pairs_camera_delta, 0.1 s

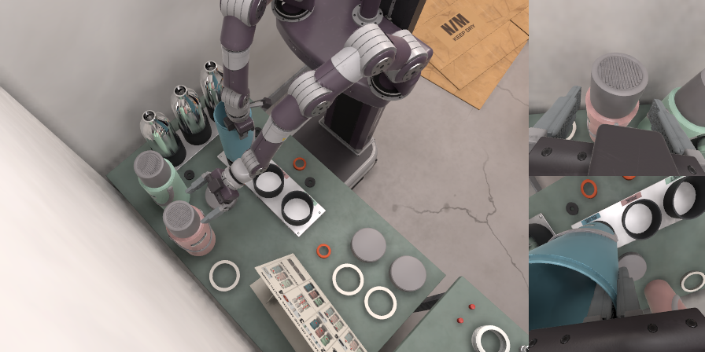R -72 -136 1391, 3 38 92, 50 79 -34, 8. L -194 85 1285, -76 57 32, -48 -82 32, 94. Base. Camera 1574, -4 -35 -94

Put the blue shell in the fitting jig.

R: position x=+0 y=+0 z=+3 rotation rx=+0.3 ry=-0.1 rz=+0.0 grip=-8 | L: position x=+0 y=+0 z=+0 | base forward=+0 left=+0 turn_left=+0.0
